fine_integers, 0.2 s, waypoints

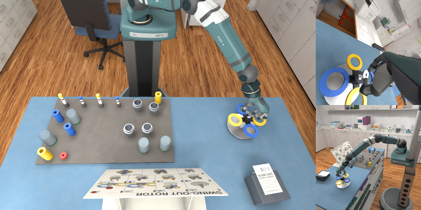R 600 532 123, 9 -5 -99, 62 78 2, 13, tips 16 24 108, 18 60 108, 6 45 64. Base. Camera 1039 51 862, -56 5 -83, 2 100 4
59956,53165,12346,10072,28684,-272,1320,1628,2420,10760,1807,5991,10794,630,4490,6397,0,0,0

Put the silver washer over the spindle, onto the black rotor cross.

59875,53210,12315,10074,28680,-268,0,1583,2667,10555,1863,5549,10588,632,4492,6388,-1,0,1
